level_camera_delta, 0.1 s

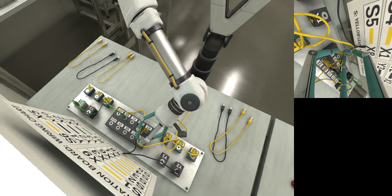R -36 593 115, -59 72 -36, -79 -61 8, 15, tips 0 -22 199, 7 2 199, -9 9 201. Base. Camera 688, -2 89 46, 100 2 0

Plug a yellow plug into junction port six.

R500504501500501500486t500501500i495502499m506497498 B500500500
